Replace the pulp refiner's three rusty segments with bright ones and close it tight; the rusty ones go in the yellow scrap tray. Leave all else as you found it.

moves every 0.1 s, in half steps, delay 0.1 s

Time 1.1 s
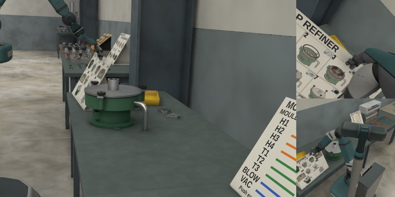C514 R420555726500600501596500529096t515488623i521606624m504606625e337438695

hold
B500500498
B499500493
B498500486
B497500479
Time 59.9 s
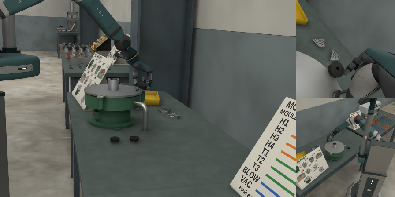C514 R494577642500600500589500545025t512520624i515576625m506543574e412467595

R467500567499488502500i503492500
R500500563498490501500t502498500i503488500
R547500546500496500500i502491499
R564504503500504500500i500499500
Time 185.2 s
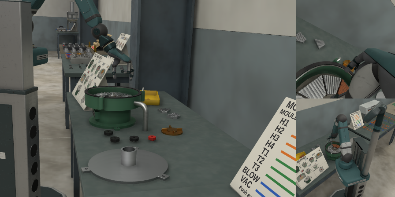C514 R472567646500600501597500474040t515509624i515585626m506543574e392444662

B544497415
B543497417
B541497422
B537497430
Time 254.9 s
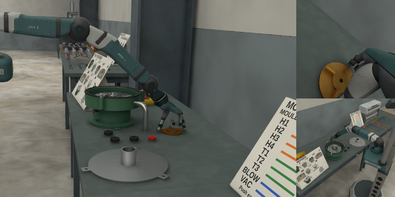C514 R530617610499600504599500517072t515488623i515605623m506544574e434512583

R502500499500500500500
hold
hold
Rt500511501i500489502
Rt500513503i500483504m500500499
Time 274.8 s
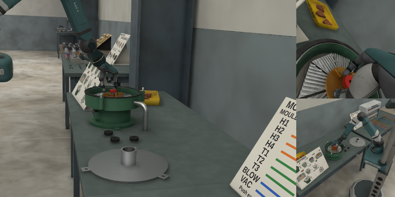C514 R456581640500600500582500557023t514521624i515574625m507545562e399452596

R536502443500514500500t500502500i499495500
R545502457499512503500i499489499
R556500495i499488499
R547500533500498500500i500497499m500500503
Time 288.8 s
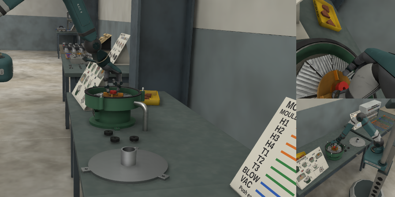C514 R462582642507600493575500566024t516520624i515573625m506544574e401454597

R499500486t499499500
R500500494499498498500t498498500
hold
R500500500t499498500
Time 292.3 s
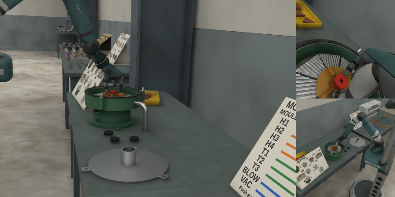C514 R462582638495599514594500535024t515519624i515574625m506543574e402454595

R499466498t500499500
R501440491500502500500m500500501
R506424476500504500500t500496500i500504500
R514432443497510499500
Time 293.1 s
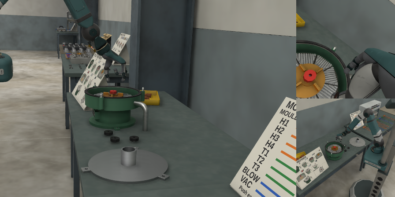C514 R467566619497599512597500524033t515514624i515581625m506543574e393443583

R525532376495522498500t500495500i500504500
R521532374496522500500t500495500i500505500
R519532372496522500500t501495500i500505500
R521534374494522500500t501494500i500505500
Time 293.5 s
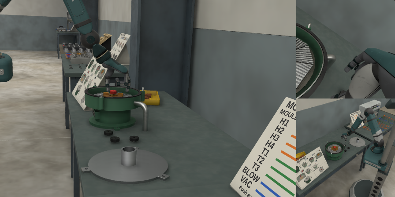C514 R471573595499600510600500509042t515508624i515586625m506543574e399445575

R522534375494522500500t500495500i500505500
R525532376496522500500t500495500i500505500
R527532378495520498500t500495500i500505500
R527530378496520500500t500494500i500505500
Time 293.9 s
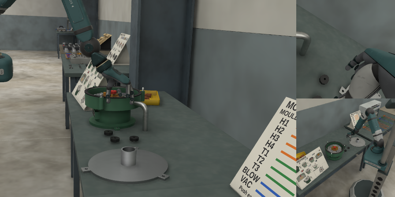C514 R476579571500600507600500493052t515501624i515593625m506543574e405448566

R526530376494520500500t500494500i500505500
R524530375494520500500t500495500i500505500
R522532375496518500500t500495500i500505500
R524534375494518500500t500496499i500504499
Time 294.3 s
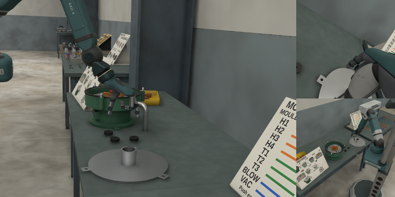C514 R481586546501600504598500479063t515494624i515600625m506543574e411454555

R526536374494518500500t500495499i500504499
R524536385496516501500
R520536402496512501500
R512536437
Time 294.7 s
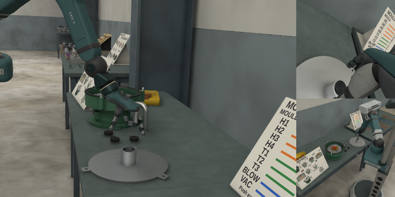C514 R486593523500600501595501468070t515488623i515603624m506543574e416463543

R505534468497504499500
R502520488
hold
hold
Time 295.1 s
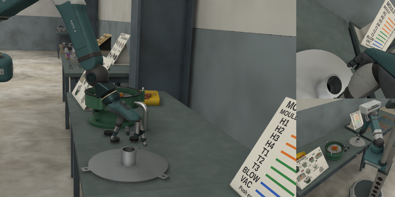C514 R488598517500600500594500466071t515488623i515604624m506543574e419469538

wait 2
Ri502502500m500500504
Ri504502500m499505522
Ri507501500m498529543
Ri507501500m498552543
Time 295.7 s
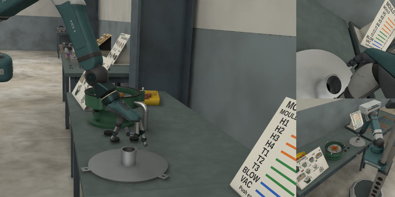C514 R488598517500600500594500466071t515488623i517605624m507543582e419469538

Rm499555526
Rm503534506
Rm502517500
hold
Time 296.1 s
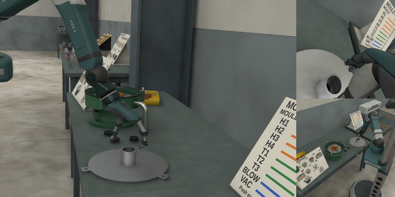C514 R488598517500600500594500466096t515488623i524604625m505600625e419469538

R500504500t500505501i500495500m501494500
R499516503t500509501m500495500
R500530504i500492500m500495500
R501540502t500506500m500494500
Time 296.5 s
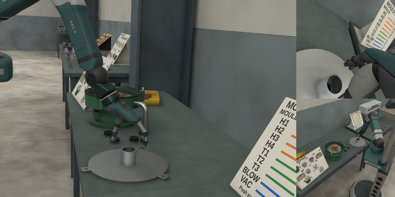C514 R488599517500600500594500466091t515493624i523598627m506600625e419470538

R500546500t500506501i500504499m500495500
R499544498t500521501i500497501m500488500
R500536500t500506501i500498500m500498501
R500520500t500512500i500491500m500495500
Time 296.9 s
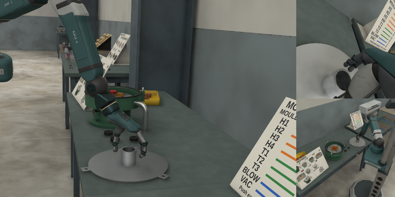C514 R488608517500600500594500466076t515504625i523597627m506593625e423477537

R498508501t500489499i500501498m500504500
hold
Rt500499499i500500499m500495500
Rt500502499i500496500m500495500
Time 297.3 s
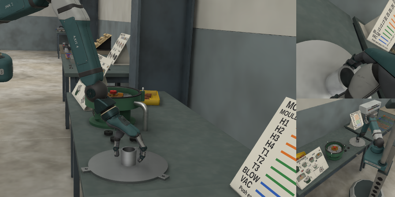C514 R487611517500600500594500466074t515504625i523593625m506593625e424479536

Ri500495500m500495500
Rt500504500i500495500m500495500
Rt500505500i500495500m500495500
Rt500505500i500495500m500495500
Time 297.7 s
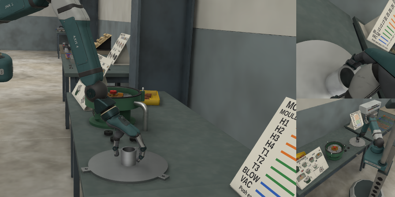C514 R487611517500600500594500466066t515507624i523588625m506587625e424479536

Rt500504500i501495500m500495500
Rt500504500i501495500m500495500
Rt500504500i500495500m500495500
Rt500504500i500495500m500495500
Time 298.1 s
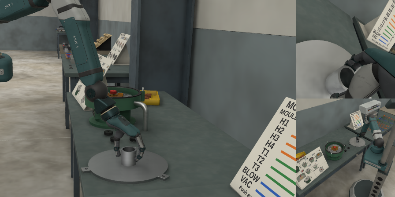C514 R487611517500600500594500466053t515512624i524581625m506580626e424479536

Rt500504500i500499500m500499500
Rt500504500i500501500
R498498501t499500500i500499500m500498499
R498492501t501516497i499490499m500489497
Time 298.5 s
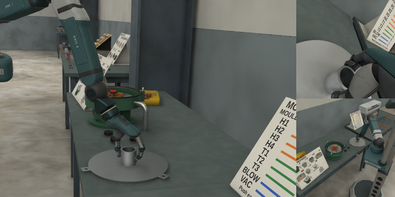C514 R488611517500600500594500466048t515516624i524580625m506579626e424479536

R499482503t503532491i498481497m500481494
R499472503t505543484i497475494m499476492
R503460501
R501458497t504545482i498475493m500476491
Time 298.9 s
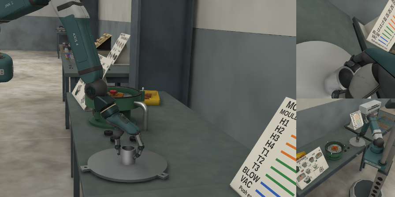C514 R487609517500600500594500466043t515518624i524577625m505575625e423477537

R499458498i498474493
R500470500
hold
hold
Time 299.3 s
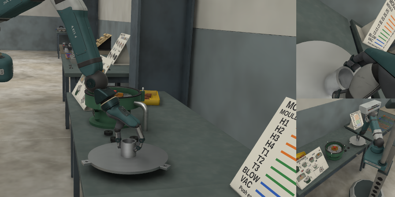C514 R487603517500600500594500466043t514518624i525576625m507575625e420472537

R500492500
R500490500
R498480501
R501468502t507546481i496476493
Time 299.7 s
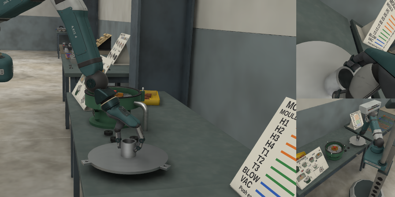C514 R487603517500600500594500466043t514518624i525576625m507575625e420472537

R501446502
R500428504500498500500
R498412512
R495406521500496500500
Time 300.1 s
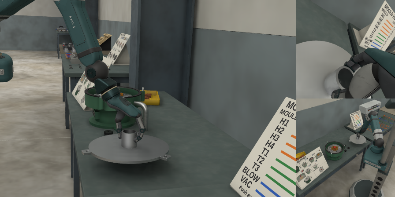C514 R488593517500600500594500466043t516518625i524577625m507575625e417466539

R490404534500494500500
R486406546500492500500
R485416562500490500500
R485428572500488500500
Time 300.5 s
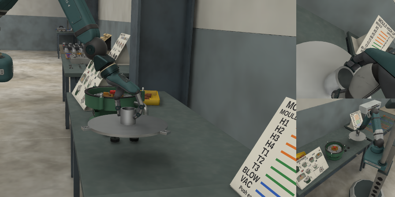C514 R486575525500600500596500471043t516518625i524577625m507575625e407453545

R484444586500484500500
R481456593501482502500
R481464600503482501500
R481468600502482499500
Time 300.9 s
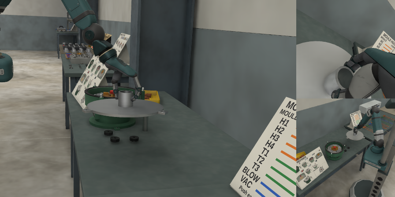C514 R482565542500600500598500482043t516518625i524577625m507575625e399445553

R484472596500480500500
R486474596500480500500
R484476596500480500500
R482476602500478500500
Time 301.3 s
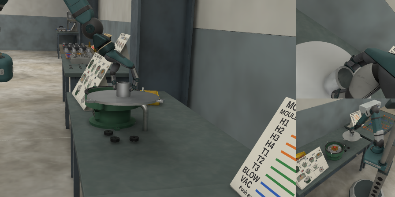C514 R479561561500600500600500496042t516518625i524577625m507575625e394441560

R478476603500478500500
R476474602502478499500
R475474600503478501500
R474474598503478501500
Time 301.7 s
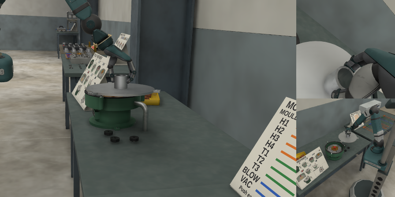C514 R474558581500600499599500512042t516518625i524577625m507574625e390438567

R479474599502478499500
R479476599502478499500
R480476598500478500500i498476494m498478492
R478474597500478500500
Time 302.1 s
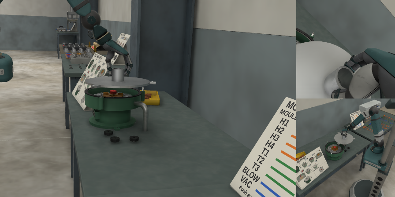C514 R470554600500600500596500527042t516518625i524577625m507574625e386437572

R479472599502478499500
R477470601502480499500
R476474602503480501500
R475484600503480501500t504545481i497475493m501479492
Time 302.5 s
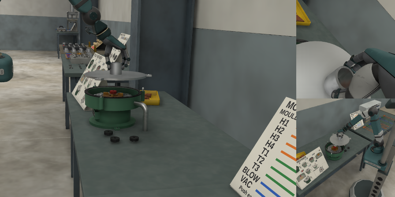C514 R466550619500600500591500542042t516519624i524577626m504574625e383436577

R479510590500482500500
R484536575500484500500
R487552550500490500500
R491554527502494499500
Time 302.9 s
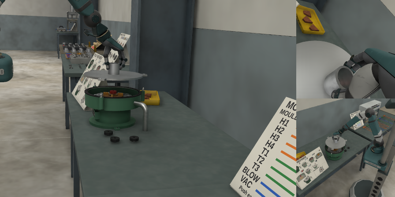C514 R462555636500600499585501553042t516519624i524577626m505574625e386439584

R494542511
R497528503
R498510501
Rt503545481
